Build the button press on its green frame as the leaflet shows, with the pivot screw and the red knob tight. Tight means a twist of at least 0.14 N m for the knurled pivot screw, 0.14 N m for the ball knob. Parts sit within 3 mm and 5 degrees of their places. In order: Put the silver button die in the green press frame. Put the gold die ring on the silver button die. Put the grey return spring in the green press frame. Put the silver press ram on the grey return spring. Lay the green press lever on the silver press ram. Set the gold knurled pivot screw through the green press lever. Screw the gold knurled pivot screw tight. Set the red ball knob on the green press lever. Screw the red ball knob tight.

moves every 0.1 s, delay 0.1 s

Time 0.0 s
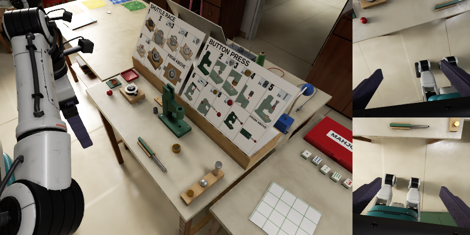C549 R433615342500600501552501414128e451577276 L399625405500600500552500414128e325565420

hold
B504500503
B515500509
B530500518
B544501525
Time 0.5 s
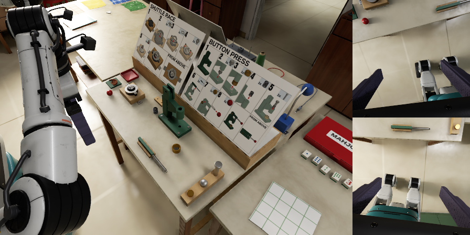C549 R435614346500600501553501415128e454577279 L400625408500600501553501415128e326565421

B553502531
B557502534
R499500501 L499500501 B557502534
B552501531
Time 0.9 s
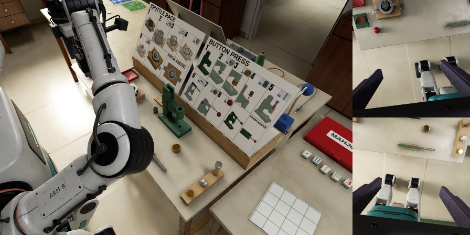C549 R451615368500600501561501421128e474577301 L410625426500600500561500421128e334565431

B544501526
B532501520
B518501511
R499499498 L499499498
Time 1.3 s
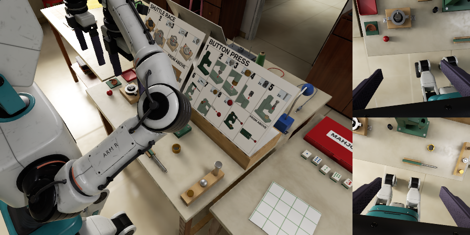C549 R462615385499600500567501426128e491577322 L416626441500600500567500425128e341565440

hold
hold
hold
hold
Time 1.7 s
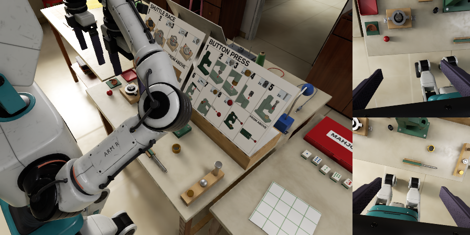C549 R461615385500600501567501426128e492577323 L416625440500600500567500426128e341565441

hold
hold
R505506496502499499460e503499490
R510512492503497498460
R515519487505496497460
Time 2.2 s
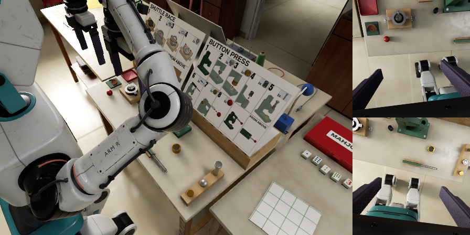C549 R462616385500600502567501426128e492577322 L416625441500600500567500426128e341565441

R520525484507495496500
R524529481509494495500
R526531479509493495460
R526532478509493494460e515526452
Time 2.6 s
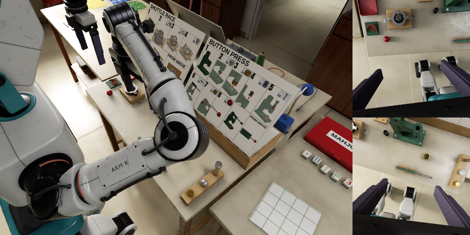C549 R471626378506599513573504432091e501584308 L416625440500600500567500426128e341565441

R526532478509493494477
R525532478509493495500
R526532478509494495500
R526532478509494494500
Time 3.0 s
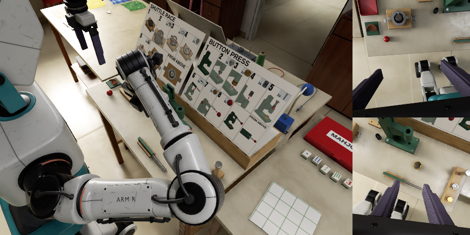C549 R482641368512595528581507441050e506598286 L416625440500600500567500426128e341565441

R526532478509493494500
R526531478509493494500
R525531477509493494500
R525531477509493494500
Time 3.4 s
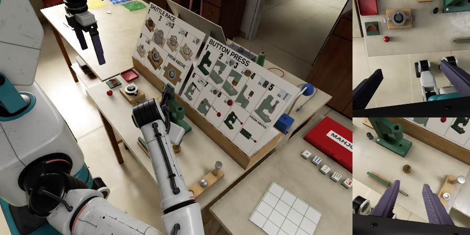C549 R494655359516589543587508451050e500613260 L416625440500600500567500426128e341565441

R525531478509493494500
R526532478509494494500
R526532478509494494500e456510466
R525531478510493494500
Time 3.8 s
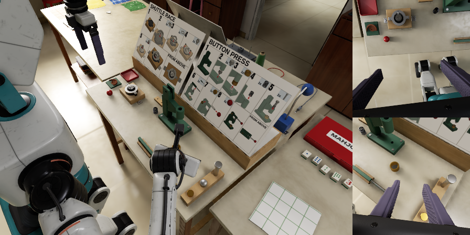C549 R505669349518580557592506462050e481621238 L416625440500600500567500426128e341565441

R524530478510493494500
R523527479509494494500e478502488
R520525482507495495500 Le500496501
R517520486505496496500e493506497
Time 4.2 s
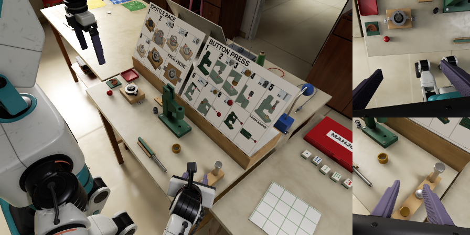C549 R516683340518569570596503472050e467623229 L416625440500600500567500426128e341566441

R513514489504497496500 Le500497501
R506507494e496508499
hold
R500501500
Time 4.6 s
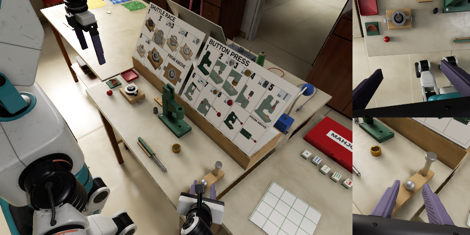C549 R521689335518564575597501476050e464625228 L416625440500600500567500426128e341565441

hold
hold
hold
hold
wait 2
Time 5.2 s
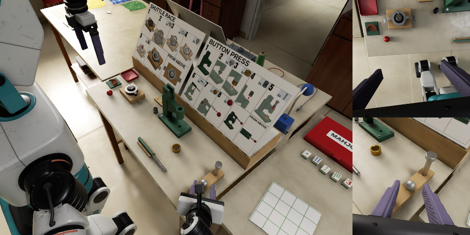C549 R521689335518564575597500476050e464625228 L416625440500600500567500426128e341565441

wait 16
R500503502
R501506505
R502509509500499500500
R503512511
R502513512
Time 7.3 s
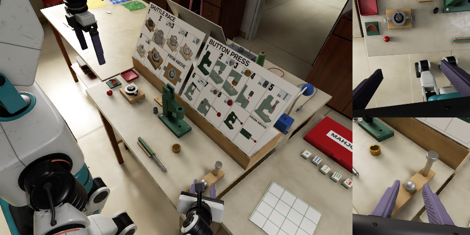C549 R522691337517564575597500477050e468625229 L416625440500600500567500426128e341565441

R502513511
R502511509
R501507507
hold
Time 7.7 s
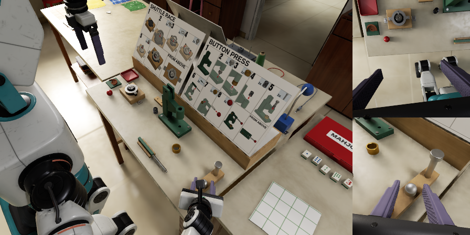C549 R523697342517564575597501477050e474624233 L416625440500600500567500426128e341565441

hold
hold
R500500500
R500500500500500500460
R501501501500500500460
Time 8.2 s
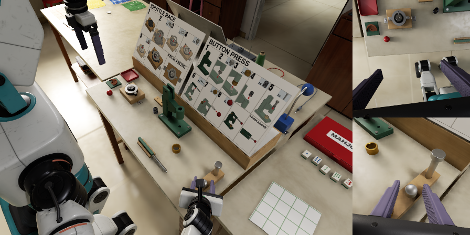C549 R523698343517564575597500477050e475624234 L416625440500600500567500426128e341565441

R502501502500500500460
hold
R501500500
R500500499500500500469
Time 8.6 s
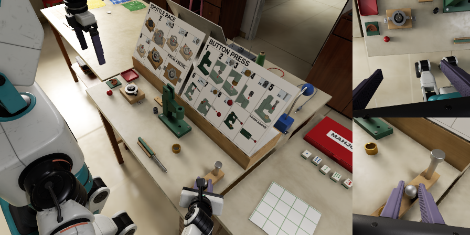C549 R523698344517564575597500477027e476624234 L416625440500600500567500426128e341565441

R500500500
hold
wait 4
R500496500
R500492500
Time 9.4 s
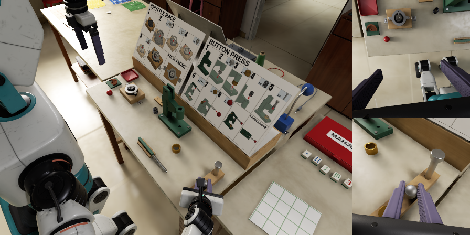C549 R523698344517564575597501477026e476624234 L416625440500600500567500426128e341565441

R500491500
R501491500
R501491500
R499490501500501500500
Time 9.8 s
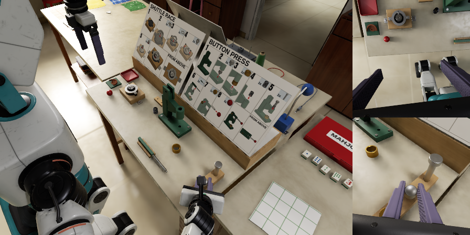C549 R524695344517564575597500477026e475624234 L416625440500600500567500426128e341565441

R497489506
R496490513
R493492522
R490494528
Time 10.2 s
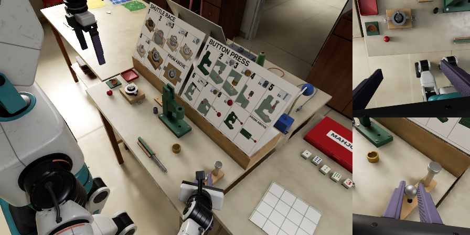C549 R523690346518564575597500476026e475623234 L416625440500600500567500426128e341565441

R488496533
R487498536
R486500538
R487501539
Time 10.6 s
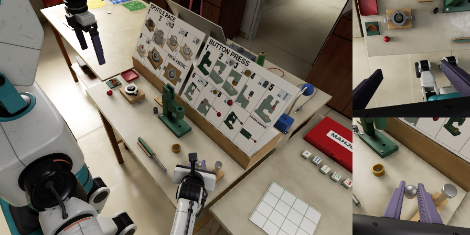C549 R518688360518564575597500477026e485623241 L416625440500600500567500426128e341565441

R487501539
R487502539e527500536
R486503539
R486503539
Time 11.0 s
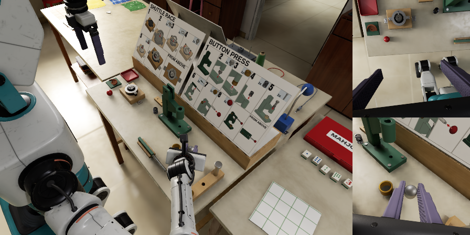C549 R512689378518564575597500477026e498623256 L416625440500600501567501425128e341564441

R486505539e520506542
R486505540
R487505538
R487505534
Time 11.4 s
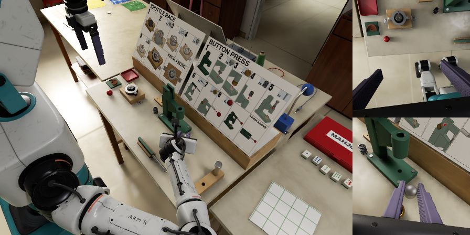C549 R505691395518564575597500476026e507626275 L416625440500600500567500426128e341565441

R490506526
R493504519
R496502510
hold
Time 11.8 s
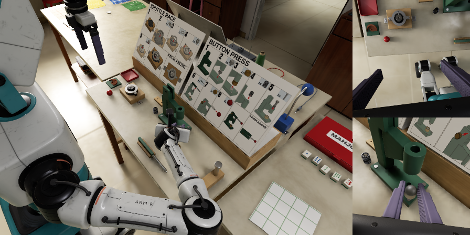C549 R501694407518564574597500476026e509630289 L416625440500600500567500426128e341565441

hold
hold
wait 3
R500500499
hold
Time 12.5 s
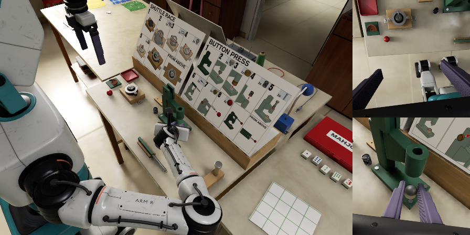C549 R500694408518564575597500476026e509630289 L416625440500600500567500426128e341565441

hold
hold
R501502506
R502503511
R502504513
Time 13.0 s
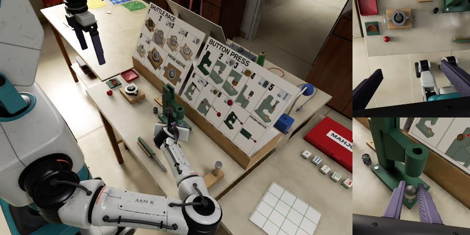C549 R501694409518564575597500476026e509630290 L416625440500600500567500426128e341565441

R502504512501499500500
R503504511
R503504511
R501502507
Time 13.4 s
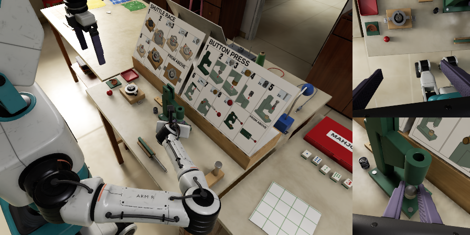C549 R502696414517564575597501477026e510632295 L416625440500600500567500426128e341565441

R501500502
hold
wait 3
R500500499
R500501499
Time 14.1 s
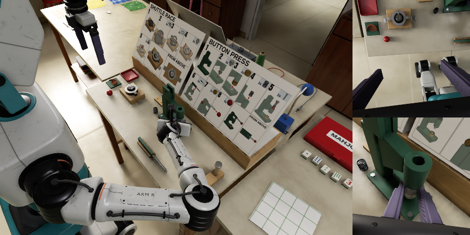C549 R502697416517564575597501477026e510632297 L416625440500600500567500426128e341565441

R500502500
R500502500
R500502500
R500503500
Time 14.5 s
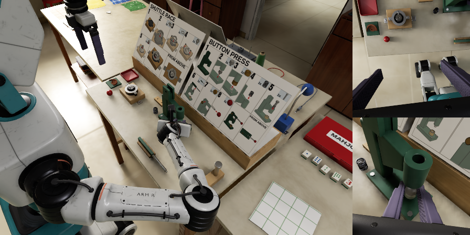C549 R502698416517564575597501477026e510632297 L416625440500600500567500426128e341565441

R500503500
R500503500
R500503500
R500503500
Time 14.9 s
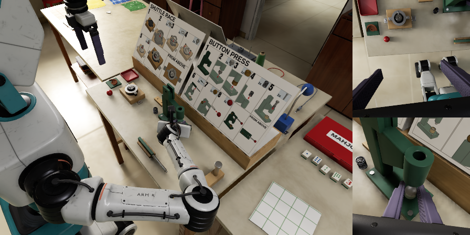C549 R502699416517564575597501477026e509633297 L416625440500600500567500426128e341565441

R500503500e500498502
R500502500
R500501500
R500502500
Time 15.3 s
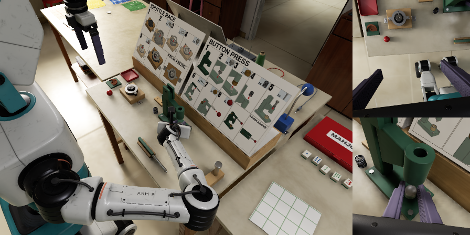C549 R502700416517564575597501477026e509633297 L416625440500600500567500426128e341564441

hold
R500501500
hold
hold
R500502500500500500524
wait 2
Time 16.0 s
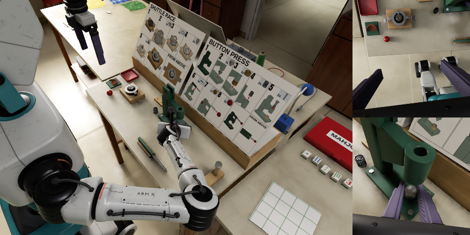C549 R502700416517563575597501477026e509634297 L416625440500600500567500426128e341565441

hold
hold
hold
R502500500
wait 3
R501497497500500500512
R500494494
